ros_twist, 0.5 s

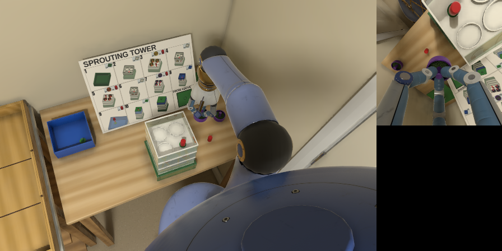R 401 -79 228, 1 -1 -100, 95 31 1, 7, tips 0 -12 146, 10 6 146, -10 5 146. Base. Camera -35 242 1047, 42 -27 -86, -41 -91 9

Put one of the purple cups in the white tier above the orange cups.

twist: {linear: {x: 0.008, y: 0.151, z: 0.006}, angular: {x: 0.00, y: 0.00, z: -0.18}}
gripper: {position: 0.000}
thumb: {thumb_x: 0.000, thumb_y: 0.000, thumb_z: 0.000}
index: {index_x: 0.000, index_y: 0.000, index_z: 0.000}
middle: {middle_x: 0.000, middle_y: 0.000, middle_z: 0.000}
cmd_vel: {linear: {x: 0.000, y: 0.000}, angular: {z: 0.000}}
